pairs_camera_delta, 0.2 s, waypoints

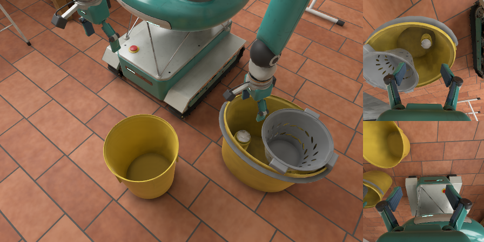R -224 -226 719, 0 53 85, -78 -53 33, 96. L 226 -44 797, 11 52 85, -36 -77 52, 80. Camera 993, 0 -53 -85

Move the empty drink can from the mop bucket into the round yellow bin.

R: position x=+0 y=+0 z=+0 | L: position x=+1 y=+8 z=+11 rotation rx=+0.0 ry=+1.5 rz=+1.0
